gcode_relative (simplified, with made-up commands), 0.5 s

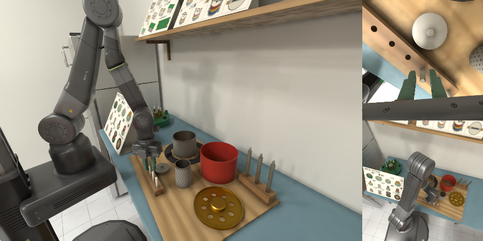R 277 -219 72, 0 0 -100, 52 -85 0, 24. Base. Camera -14 -732 520, 63 67 -39, 72 -70 -4

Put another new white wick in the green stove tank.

G91 G1 X-0.2 Y-0.3 Z-0.8 A0.0 B0.0 C0.0 S10.9
